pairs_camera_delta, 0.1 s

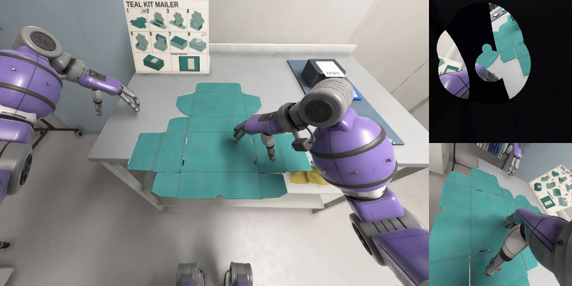R 116 15 462, 7 62 78, -81 -42 41, 96, tips 15 -12 123, 21 106 124, 4 107 125, -13 107 122. L -334 -114 541, -10 61 78, -94 20 -27, 96, tips 15 12 123, 21 -106 124, 4 -107 126, -13 -107 122. Base. Head 0 54. Camera 1250, 0 -58 -81

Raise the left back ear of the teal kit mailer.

R: position x=-14 y=+5 z=-1 rotation rx=+0.6 ry=-3.6 rz=-3.8 thumb thumb_x=+0 thumb_y=+0 thumb_z=+0 index index_x=+0 index_y=+0 index_z=+0 middle middle_x=+0 middle_y=+0 middle_z=+0 | L: position x=-14 y=-12 z=+7 rotation rx=+0.6 ry=+3.9 rz=+5.4 thumb thumb_x=+0 thumb_y=+0 thumb_z=+0 index index_x=+0 index_y=+0 index_z=+0 middle middle_x=+1 middle_y=+0 middle_z=+0 | base forward=+0 left=+0 turn_left=+0.0 | head pan=+0.1 tilt=+0.0
